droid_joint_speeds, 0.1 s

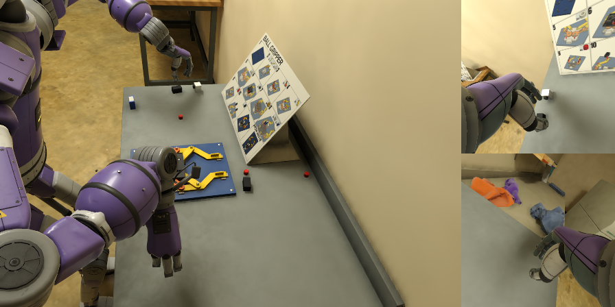R joints 72 72 -74 130 47 -113 144, 341 -361 930, 0 0 -100, 2 -100 0, 28, tips 15 25 124, 24 68 125, 6 69 125, -10 40 66. L joints 112 79 -115 123 39 -73 101, 431 373 938, 0 -2 -100, -75 -66 1, 43, tips 15 -17 124, 23 -75 125, 6 -76 125, -10 -40 66. Torso joints 476. Base. Camera 343 -684 1575, 21 68 -70, 97 -20 10

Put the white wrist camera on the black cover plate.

[0.00, 0.00, 0.00, 0.01, 0.00, 0.00, 0.00, 0.70, 0.000, 0.000, 0.000, 0.000, 0.000, 0.000, 0.000, 0.000, 0.000, 0.000, 0.000, 0.000, -0.22, -0.65, 0.26, -0.82, 0.54, -0.70, 1.11, 0.57, 0.000, 0.012, 0.000, -0.010, -0.008, 0.000, 0.000, 0.000, 0.000, 0.000, 0.000, 0.000, 0.000, 0.000, 0.000, 0.00]
